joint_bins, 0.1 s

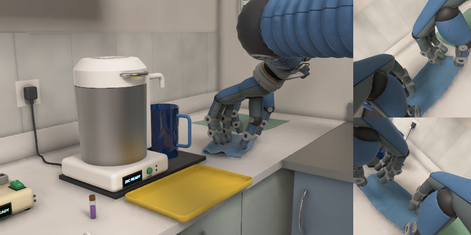R joints 126 19 -16 85 77 -35 -118, 781 -477 50, 9 3 -100, 87 48 9, 37, tips 26 43 198, 37 107 199, 7 107 199, -22 108 194. L joints 89 -20 78 57 -129 -72 82, 741 -316 51, 12 4 -99, -99 8 -11, 38, tips 26 -43 198, 37 -107 200, 7 -107 199, -22 -108 194. Torso joints 306. Camera 145 712 371, 61 -76 -21, -78 -63 -1

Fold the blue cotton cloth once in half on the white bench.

128 128 128 128 128 128 128 62 128 128 128 128 128 128 128 128 128 128 128 128 128 128 128 128 128 128 128 63 128 128 128 128 128 128 128 128 128 128 128 128 128
